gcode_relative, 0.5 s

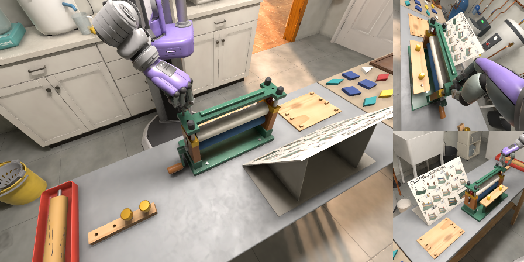R 615 185 263, 0 0 -100, 37 93 0, 12, tips 14 31 122, 23 57 122, 5 59 123, -8 29 65, -17 31 57. Base. Camera 991 240 586, -65 -4 -76, 2 100 -7

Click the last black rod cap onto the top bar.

G91 G1 X0.6 Y1.7 Z-2.2 A0.1 B-3.7 C0.0 S0.0
